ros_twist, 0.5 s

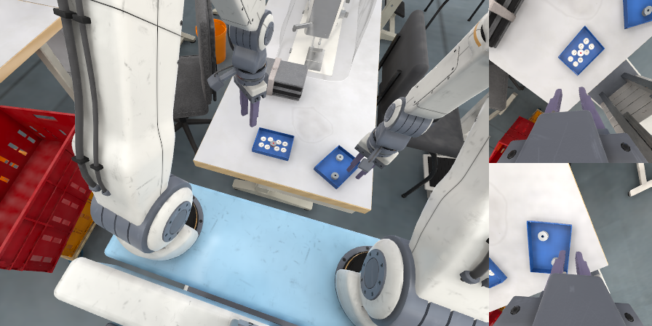R 595 -201 42, 0 0 -100, -52 -85 0, 20. L 613 127 148, 0 0 -100, -66 -75 0, 34. Camera 222 19 642, 45 14 -88, 29 -96 0

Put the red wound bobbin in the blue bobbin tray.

right_twist: {linear: {x: -0.046, y: -0.141, z: 0.109}, angular: {x: 0.00, y: 0.01, z: 0.00}}
right_gripper: {position: 0.065}
left_twist: {linear: {x: 0.037, y: -0.105, z: -0.088}, angular: {x: 0.01, y: 0.00, z: -1.12}}
left_gripper: {position: 0.034}
